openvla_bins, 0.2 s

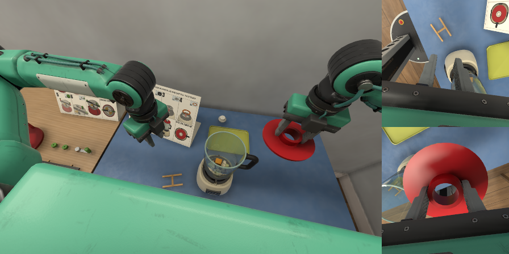R 283 22 419, 1 58 82, 91 33 -24, 54. L -111 36 466, 2 58 82, 60 -66 46, 28. Base. Head 12 54. Camera 1568, 0 -58 -82

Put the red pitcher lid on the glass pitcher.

93 128 129 128 128 128 101 128 128 128 128 128 128 65 128 128 128 128 128
